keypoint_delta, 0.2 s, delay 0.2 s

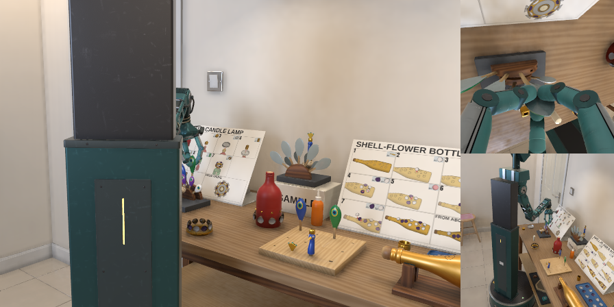R -133 272 1471, 28 92 -27, 30 -35 -89, 6, tips 0 -10 150, 9 5 150, -12 7 152. Base. Camera 424, 0 16 99, 100 -2 0

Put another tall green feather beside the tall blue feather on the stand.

R500511500502497495498501505t498506497i489503496m522485483 B500500500
